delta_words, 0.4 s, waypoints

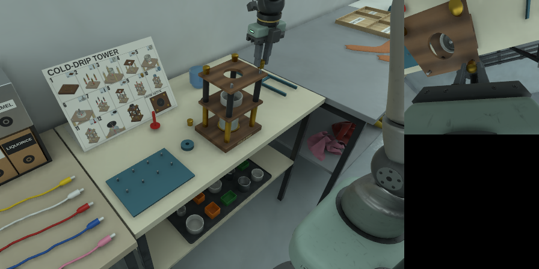R 192 400 808, 0 100 0, 85 0 52, 24. Base. Camera 690, 0 66 75, 100 -1 0

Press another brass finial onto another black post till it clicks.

R right 1 down 7 near 1 tipaway 0 close 11
